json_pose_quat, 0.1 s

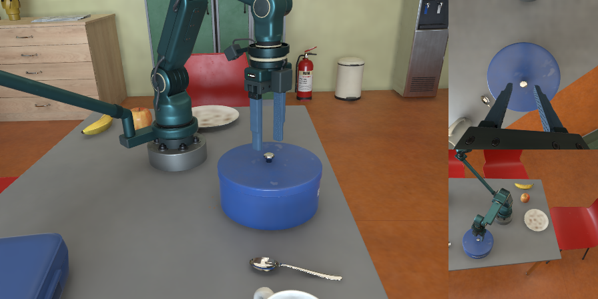R 295 13 137, 0 0 -100, 0 100 0, 46. Camera 722 -458 415, -69 59 -43, 66 75 -4
{"arm": {"position": [0.295, 0.013, 0.137], "rotation": [0.000, 0.000, 1.000, 0.001], "gripper": 0.046}}

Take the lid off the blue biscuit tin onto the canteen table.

{"arm": {"position": [0.296, 0.014, 0.131], "rotation": [0.001, 0.000, 1.000, 0.001], "gripper": 0.049}}
